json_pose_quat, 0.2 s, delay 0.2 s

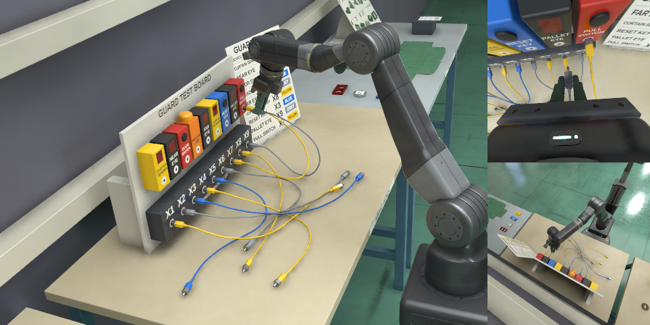R 684 -288 230, 37 -2 -93, -6 -100 0, 15. Base. Camera -36 1201 914, 42 -78 -46, -90 -42 -10
{"arm": {"position": [0.684, -0.288, 0.230], "rotation": [0.006, 0.982, -0.031, 0.188], "gripper": 0.015}, "base": [0.000, 0.000, 0.000]}

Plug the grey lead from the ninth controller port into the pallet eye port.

{"arm": {"position": [0.715, -0.281, 0.216], "rotation": [-0.001, 0.982, -0.001, 0.188], "gripper": 0.000}}
